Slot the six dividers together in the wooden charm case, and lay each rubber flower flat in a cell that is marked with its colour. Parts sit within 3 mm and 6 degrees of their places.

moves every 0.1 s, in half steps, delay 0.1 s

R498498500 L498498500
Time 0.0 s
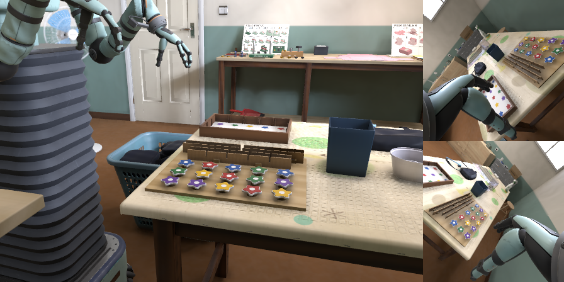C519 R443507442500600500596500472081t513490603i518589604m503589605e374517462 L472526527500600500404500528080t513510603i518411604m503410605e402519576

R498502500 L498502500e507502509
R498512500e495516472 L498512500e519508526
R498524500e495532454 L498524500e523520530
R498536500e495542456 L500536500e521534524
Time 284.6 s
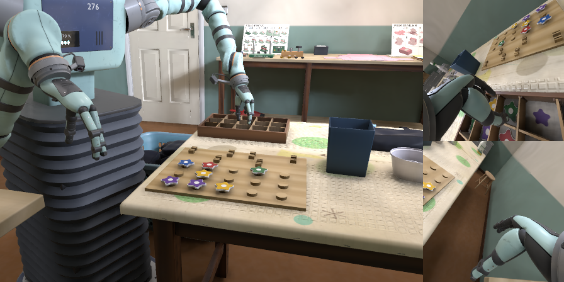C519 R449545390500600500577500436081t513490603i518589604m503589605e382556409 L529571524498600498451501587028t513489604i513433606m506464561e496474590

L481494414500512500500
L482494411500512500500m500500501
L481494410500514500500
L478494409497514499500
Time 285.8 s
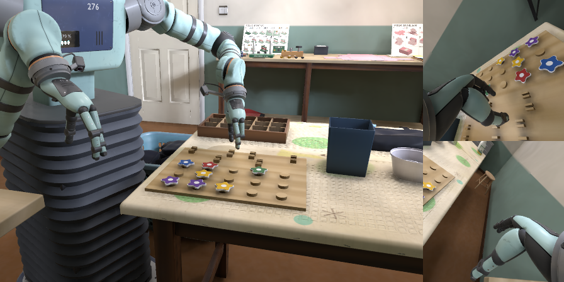C519 R449545390500600500577500436081t513490603i518589604m503589605e382556409 L517571465499600499480501598028t513489604i513433606m506464562e513516561

L481496414500512500500
L479494415499514498500
L480492412499514498500
L481494414499512498500
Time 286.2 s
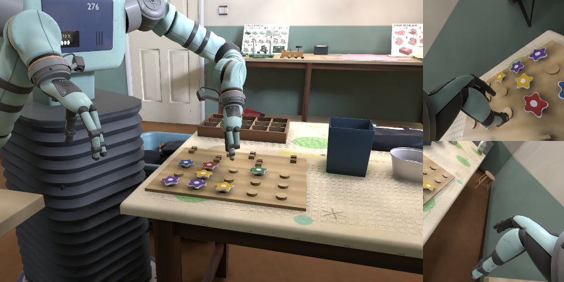C519 R449545389500600500577500436081t513490603i518589604m503589605e382556409 L513571446499600500490500599028t513489604i513433606m506464562e516523543

L482498420499510498500
L485504430500510500500
L489508444500508500500
L491510457497506499500
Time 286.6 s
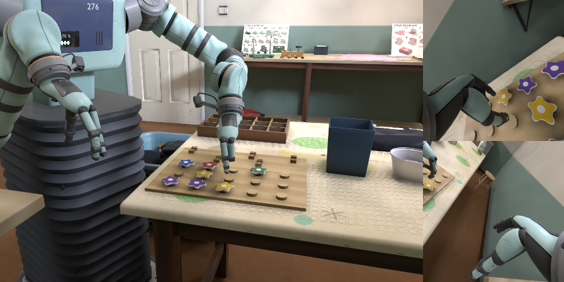C519 R449545389500600500577500436081t513490603i518589604m503589605e382556409 L510572430499600500498500600028t513489604i513433606m506464562e516525526

L494508473497504499500
L495506487
hold
hold
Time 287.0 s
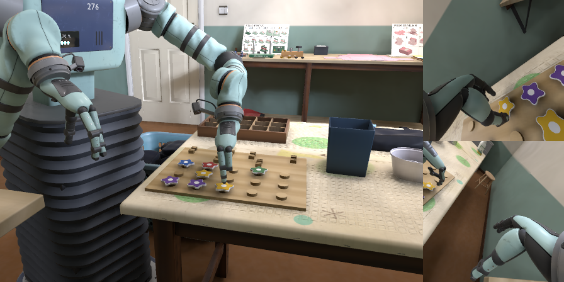C519 R449545389500600500577500436081t513490603i518589604m503589605e382556409 L509574426499600499500501600028t513489604i513433606m506464562e515527522

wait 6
L501498502
hold
hold
hold
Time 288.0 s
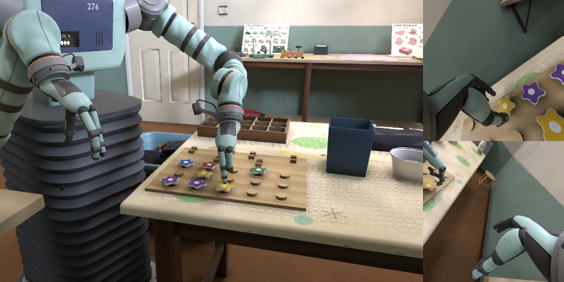C519 R449545389500600500577500436081t513490603i518589604m503589605e382556409 L510574426499600499499501600028t513489604i513433606m506464562e515527523

L497502499t500502500i500498500
L499508498502502499500
L500512500
L500516500
L498518501499500498500
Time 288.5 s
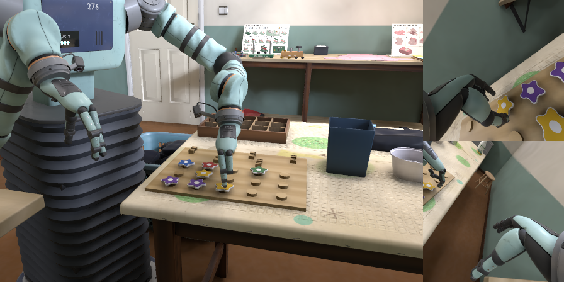C519 R449545389500600500577500436081t513490603i518589604m503589605e382556409 L510577426499600500500500600030t513490604i513432606m506464562e515528522

L498516501
L498512501
L500508500
hold
